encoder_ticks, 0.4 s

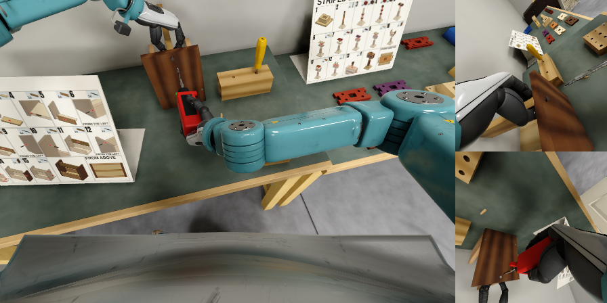R joints 70 17 -95 121 9 -67 -66, 442 83 988, 94 33 -5, -23 53 -82, 32, tips -5 24 121, 22 67 125, 6 75 126. L joints 97 28 -100 56 116 -49 -40, 651 163 991, 6 4 -100, -53 85 0, 11, tips 9 -32 123, 22 -56 124, 6 -60 126. Torso joints 328. Base. Head 0 62. Camera 124 0 1364, 47 0 -88, 0 -100 0
2844,2241,971,3423,2146,1286,1297,32,-5,24,121,22,67,125,6,75,126,3147,2364,906,2686,3363,1494,1592,11,9,-32,123,22,-56,124,6,-60,126,328,0,0,2048,2048,2755

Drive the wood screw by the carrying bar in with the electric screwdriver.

2844,2242,972,3421,2149,1289,1297,17,6,54,113,20,49,118,5,61,121,3139,2369,920,2661,3370,1480,1561,0,17,-75,99,19,-32,111,5,-39,114,328,0,0,2048,2049,2754
